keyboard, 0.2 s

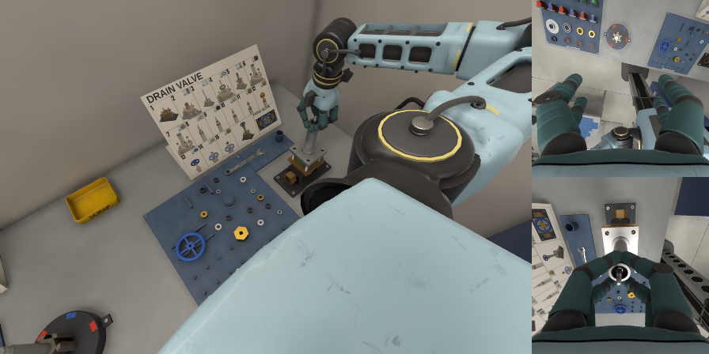R 132 484 472, -1 100 2, 62 2 -79, 0, tips 20 -4 131, 19 7 131, -19 8 129, -19 -10 129. L -418 87 -51, 0 100 0, 61 0 79, 100, tips 19 58 131, 19 -58 131, -19 -58 131, -19 58 131. Base. Head -52 58. Camera 728, 0 85 53, 100 0 0

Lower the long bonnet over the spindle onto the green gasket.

R> f1 L> x1
